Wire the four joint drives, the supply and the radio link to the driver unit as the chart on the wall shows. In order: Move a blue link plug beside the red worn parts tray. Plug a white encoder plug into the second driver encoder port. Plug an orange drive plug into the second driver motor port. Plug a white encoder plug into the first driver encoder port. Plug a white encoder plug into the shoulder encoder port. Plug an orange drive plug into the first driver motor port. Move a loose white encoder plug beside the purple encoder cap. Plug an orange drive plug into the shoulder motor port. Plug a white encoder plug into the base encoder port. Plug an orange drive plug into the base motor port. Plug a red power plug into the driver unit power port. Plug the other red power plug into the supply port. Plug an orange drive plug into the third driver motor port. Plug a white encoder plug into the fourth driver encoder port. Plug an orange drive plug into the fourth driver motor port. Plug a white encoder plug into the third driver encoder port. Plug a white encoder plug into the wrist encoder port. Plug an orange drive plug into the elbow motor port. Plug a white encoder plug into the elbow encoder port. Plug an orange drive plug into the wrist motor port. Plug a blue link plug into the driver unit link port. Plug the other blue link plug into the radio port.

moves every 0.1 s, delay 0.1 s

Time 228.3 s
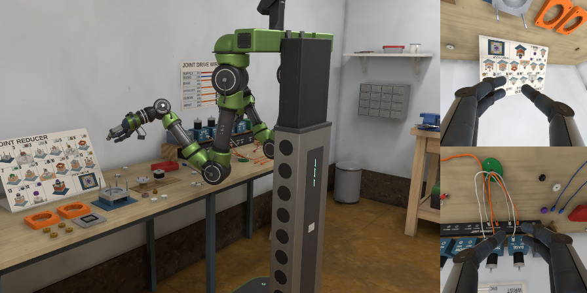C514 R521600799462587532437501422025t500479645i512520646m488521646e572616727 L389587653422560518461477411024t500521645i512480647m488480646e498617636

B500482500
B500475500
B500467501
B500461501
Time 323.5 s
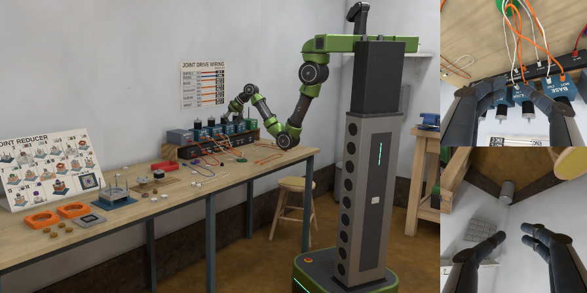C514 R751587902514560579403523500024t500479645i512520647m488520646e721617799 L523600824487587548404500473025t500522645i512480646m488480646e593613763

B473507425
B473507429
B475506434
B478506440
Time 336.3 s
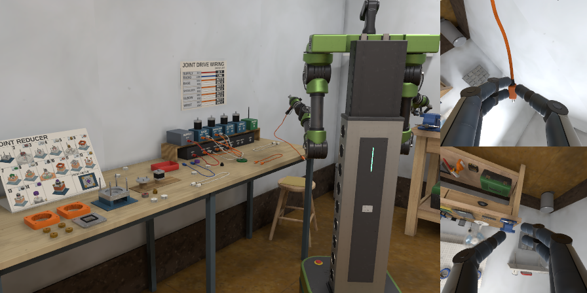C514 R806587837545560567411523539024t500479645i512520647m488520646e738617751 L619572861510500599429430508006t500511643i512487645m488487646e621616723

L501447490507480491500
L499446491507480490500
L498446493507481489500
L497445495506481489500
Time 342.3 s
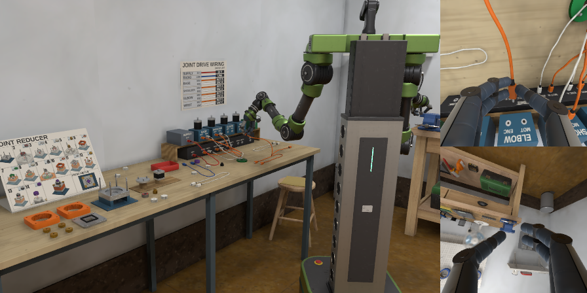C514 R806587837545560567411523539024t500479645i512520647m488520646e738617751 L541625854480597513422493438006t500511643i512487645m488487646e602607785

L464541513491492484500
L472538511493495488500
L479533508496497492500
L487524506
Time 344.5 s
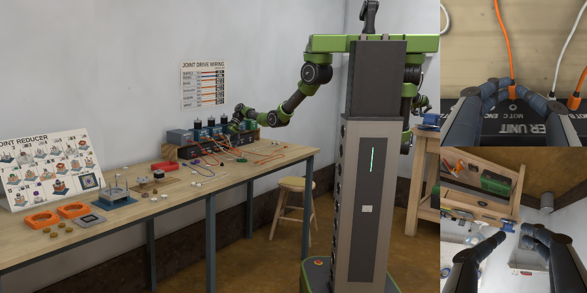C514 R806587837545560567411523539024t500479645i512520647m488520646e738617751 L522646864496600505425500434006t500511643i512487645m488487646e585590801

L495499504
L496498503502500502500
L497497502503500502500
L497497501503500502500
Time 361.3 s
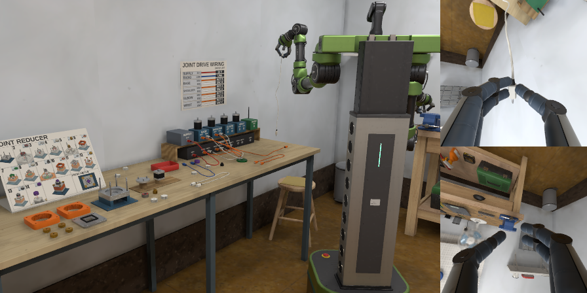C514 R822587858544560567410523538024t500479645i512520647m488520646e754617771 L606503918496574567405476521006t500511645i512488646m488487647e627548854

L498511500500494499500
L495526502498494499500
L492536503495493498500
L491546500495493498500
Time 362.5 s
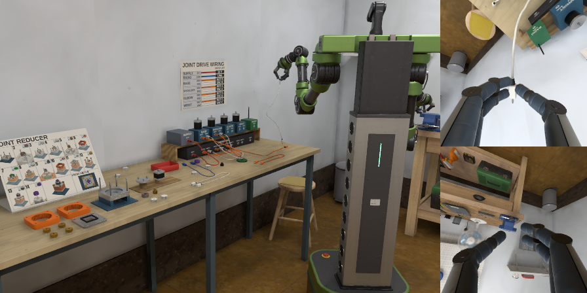C514 R822587858544560567410523538024t500479645i512520647m488520646e754617771 L602542907484579560402481499006t500511645i512488646m488487647e631581839

L496550466497493498500
L493550465496493498500
L491549464496492498500
L488549464495492497500
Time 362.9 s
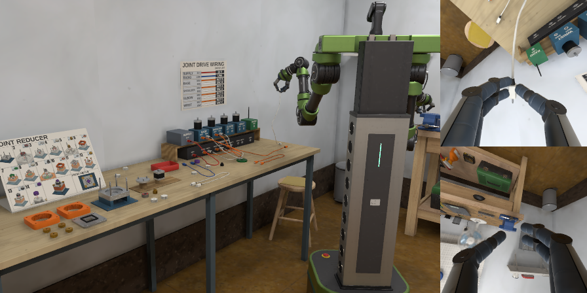C514 R821587858544560567410523538024t500479645i512520647m488520646e754617771 L601559896482581556402483492006t500511645i512488646m488487647e632595825

L485549465495491497500
L480549468494490496500
L475548471493489496500
L471548477492488495500
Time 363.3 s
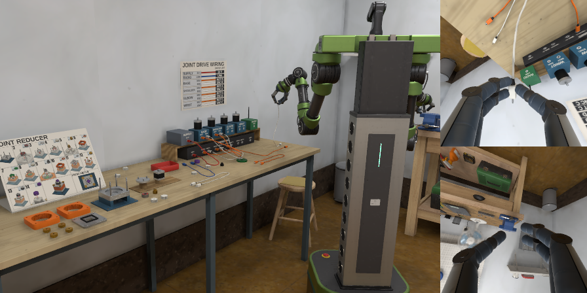C514 R822587858544560567410523538024t500479645i512520647m488520646e754617771 L595579882479585548403486481006t500511645i512488646m488487647e631606811

L468548484492487495500
L466547491492487494500
L465547497492487493500
L465546502492487493500
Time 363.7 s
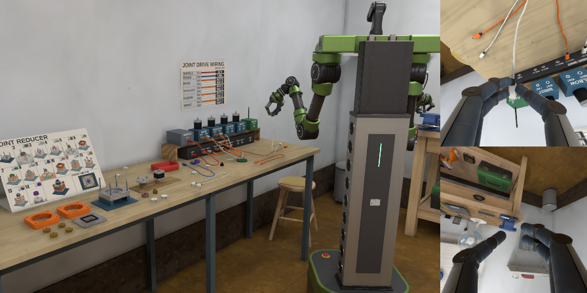C514 R821587858544560567410523538024t500479645i512520647m488520646e754617771 L583597876478590536406490467006t500511645i512488646m488487647e628610802

L465546506492486492500
L465545510493486492500
L466544513493486491500
L466544516492486490500
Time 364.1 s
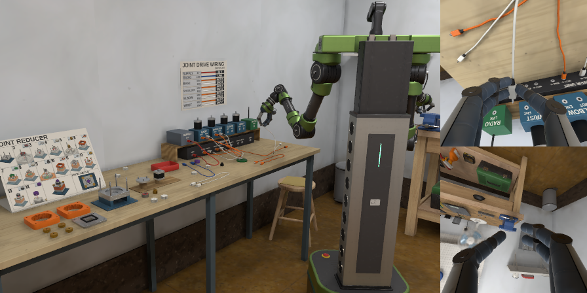C514 R821587858544560567410523538024t500479645i512520647m488520646e754617771 L571615877482596523412495452006t500511645i512488646m488487647e622608805

L467543517491486490500
L470542517490486489500
L475540516490487490500
L481536512492490492500
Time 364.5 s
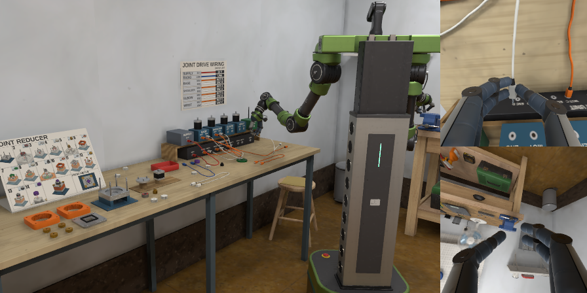C514 R821587858544560567410523538024t500479645i512520647m488520646e754617771 L559631884492599509422500438006t500511645i512488646m488487647e613600815

L486531509495494495500
L491524505
L495516503
L498508501
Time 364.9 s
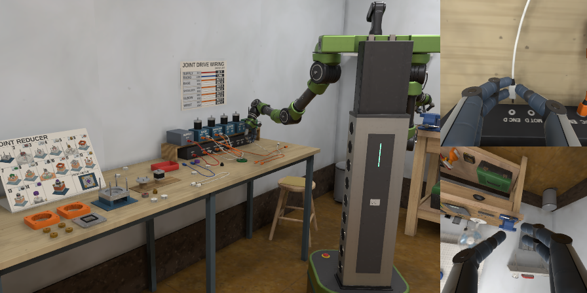C514 R821587858544560567410523538024t500479645i512520647m488520646e754617771 L553644887500600500428500430006t500511645i512488646m488487647e606590823

hold
L500499500
hold
hold
hold
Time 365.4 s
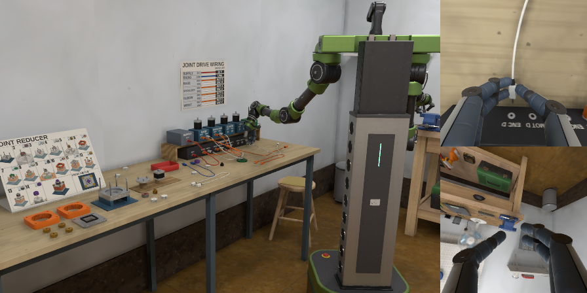C514 R821587858544560567410523538024t500479645i512520647m488520646e754617771 L552646888499600501428500430006t500511645i512488646m488487647e606590824

hold
L501498499
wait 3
L498499502
L495499504500502501500
L491498507501503501500
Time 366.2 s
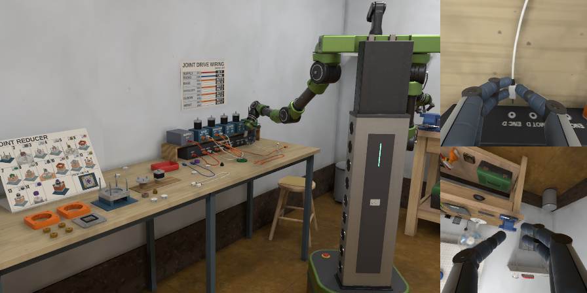C514 R821587858544560567410523538024t500479645i512520647m488520646e754617771 L552646889499600501428500430006t500511645i512488646m488487647e606589824

L490499508501504501500
L490499508502503501500
L492498507501503501500
L494498505
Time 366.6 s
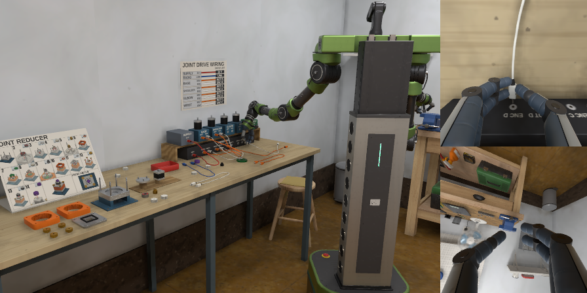C514 R821587858544560567410523538024t500479645i512520647m488520646e754617771 L548646892498600502425500434006t500511645i512488646m488487647e604586826

L495499504
L496499503501500501500
L497499502502500501500
L498499502502500501500
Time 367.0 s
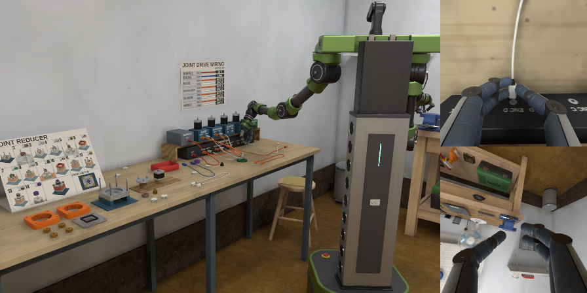C514 R821587858544560567410523538024t500479645i512520647m488520646e754617771 L546646894498600502424500434006t500511645i512488646m488487647e602583828

hold
hold
L499498500
hold
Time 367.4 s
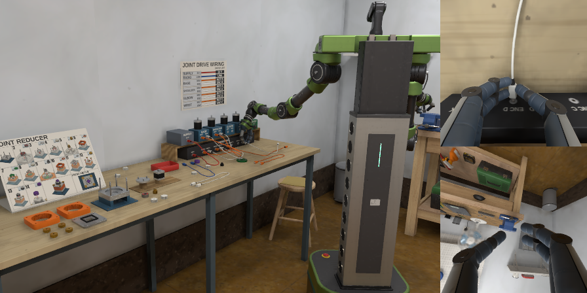C514 R821587858544560567410523538024t500479645i512520647m488520646e754617771 L546646894497600503425500434006t500511645i512488646m488487647e602583828

hold
hold
L498499502503500503500
L497498503505500504500t500486494i500510496m500513495
L496498503506500505500
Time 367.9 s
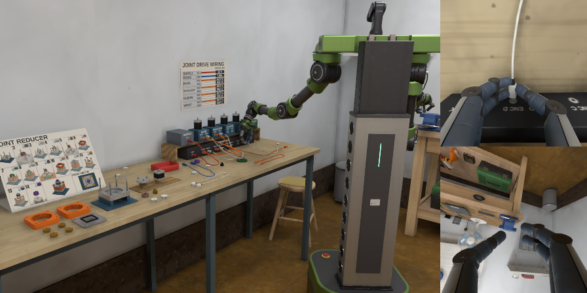C514 R821587858544560567410523538024t500479645i512520647m488520646e754617771 L546646894497600504425500434006t500511645i512488646m488487647e603584828

L496497503506500505500
L495497504505500505500
L494497505504500504500
L493496506
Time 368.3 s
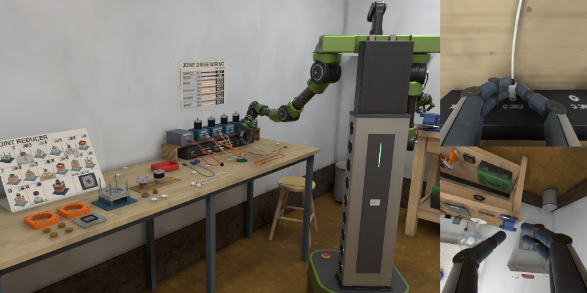C514 R822587858544560567410523538024t500479645i512520647m488520646e754617771 L545646895491599510425500434006t500510644i512488646m488487647e604587825

L492496507
L494496506
hold
L495497505
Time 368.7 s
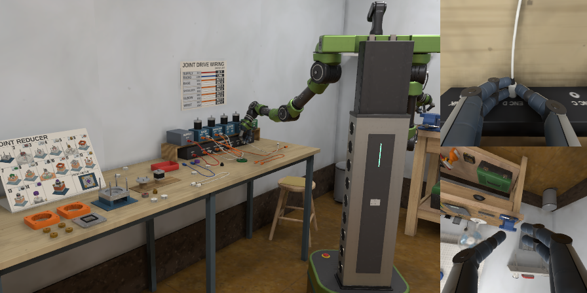C514 R822587858544560567410523538024t500479645i512520647m488520646e754617771 L544646896490599511425500434006t500510645i512488646m488487647e604587825

L495498504
L497498502
L499498501
L500499500
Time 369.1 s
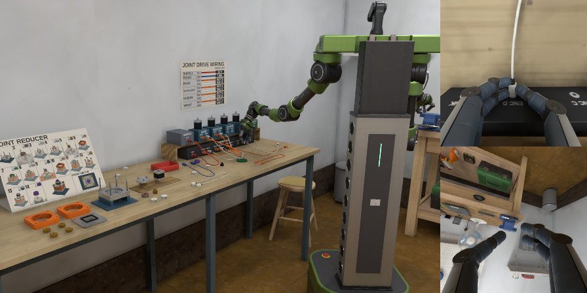C514 R822587858544560567410523538024t500479645i512520647m488520646e754617771 L544646895490599511424500434006t500510645i512488646m488487647e604587825

L501500499
L501500499
hold
hold
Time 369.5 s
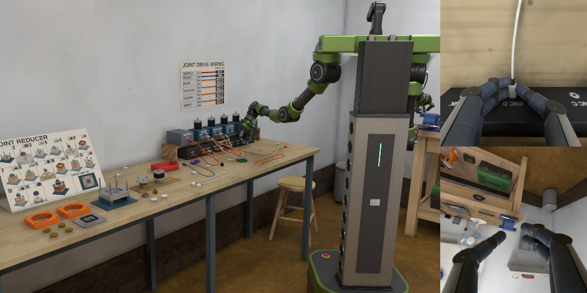C514 R821587858544560567410523538024t500479645i512520647m488520646e754617771 L544646895489599512425500434006t500511645i512488646m488487647e605588824

hold
Lt500492496i500506497m500508496
Lt500502499i500498499m500500498
Lt500510501i500493501m500494500
Lt500511501i500492501m500493500
Lt500510501i500493501m500493500
Lt500504500m500497500
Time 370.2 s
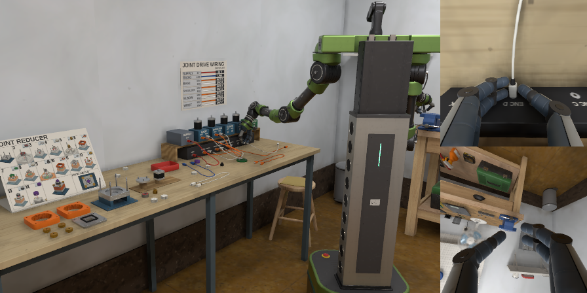C514 R821587858544560567410523538024t500479645i512520647m488520646e754617771 L544646896489599512425500434018t500518645i512483646m488483646e605588824

Li500499500
L501498498t500499500
L504490495
L508480492501501501500
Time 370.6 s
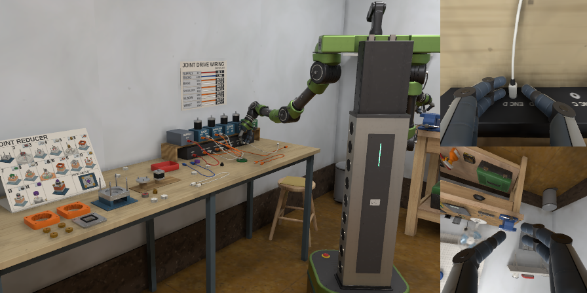C514 R821587858544560567410523538024t500479645i512520647m488520646e754617771 L544646895489599512425500434025t500522645i512479646m488480646e605589824

L513470488504503504500
L518464483507506508500
L521462480510509511500
L523461478512511512500
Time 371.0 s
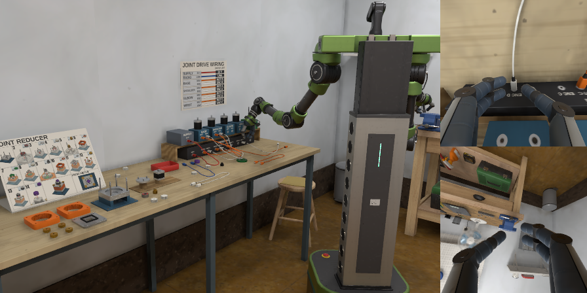C514 R821587858544560567410523538024t500479645i512520647m488520646e754617771 L548637892485597517422499437025t500521645i512479646m488480646e609596818

L523461478512511513500
L523461478512511513500
L523461479512511513500
L522461480512511513500
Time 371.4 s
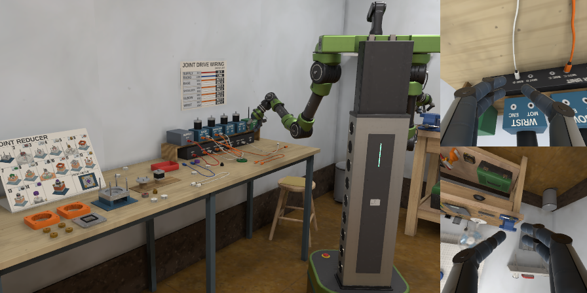C514 R821587858544560567410523538024t500479645i512520647m488520646e754617771 L557621884473589536414495449025t500521645i512479646m488480646e619608803

L522460481512510513500
L521460482512510513500
L521460483512511513500
L521461483512511513500
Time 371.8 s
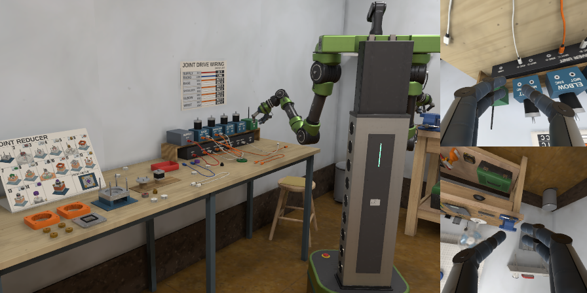C514 R821587858544560567410523538024t500479645i512520647m488520646e754617771 L564607878465577553410487459025t500521645i512479646m488480646e626614791

L520461484512511512500
L519462484512510512500
L517466486509507509500
L514472489505504505500
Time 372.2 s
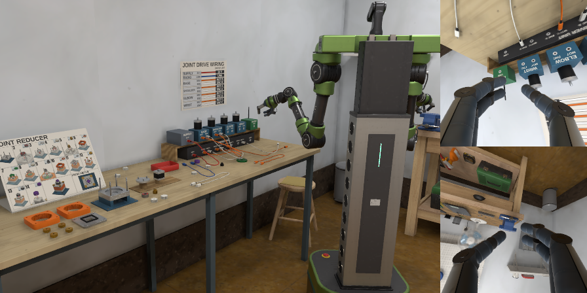C514 R821587858544560567410523538024t500479645i512520647m488520646e754617771 L572592872463563568407479469025t500521645i512479646m488480646e632617780

L508483493502502502500
L503492497
hold
L500499499
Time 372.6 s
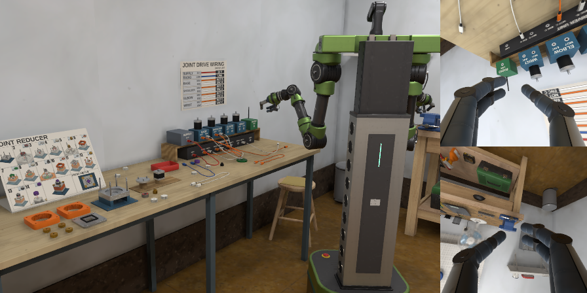C514 R822587858544560567410523538024t500479645i512520647m488520646e754617771 L574587870462560571407477471025t500521645i512479646m488480646e633617778

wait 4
L499500499
hold
hold
hold
R500497499 L500498499
R500491499e500492500 L500491499e500492499
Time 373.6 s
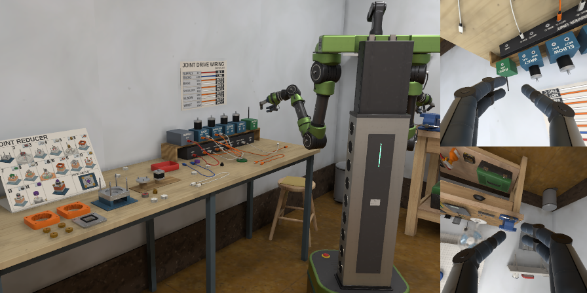C514 R821587858544560567410523538024t500479645i512520647m488520646e754617771 L574587870463560571407477471025t500521645i512479646m488480646e633617778

R500482499e500482500 L500482499e500483499
R500474498e500475501 L500473498e500475500
R500469498e502474504 L500469498e499474503
R500470498e502474504 L500470498e499475503
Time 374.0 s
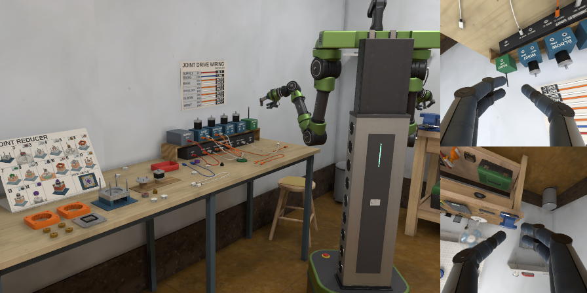C514 R822580858544560567410523538024t500479645i512520647m488520646e755612771 L574580870462560571407477471025t500521645i512479646m488480646e633612778

R500473499e501475502 L500473499e499475502
R500476500e500475500 L500475500e500475500
R500478499e499475498 L500478499e501475497
R500484499e498479495 L500484499e502479495
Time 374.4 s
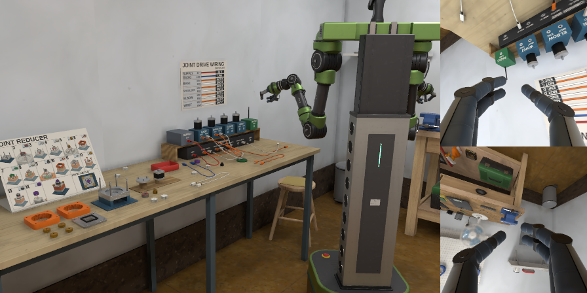C514 R822571858544560567410523538024t500479645i512520647m488520646e755603772 L574571870463560571407477471025t500521645i512479646m488480646e632603779

hold
hold
hold
hold
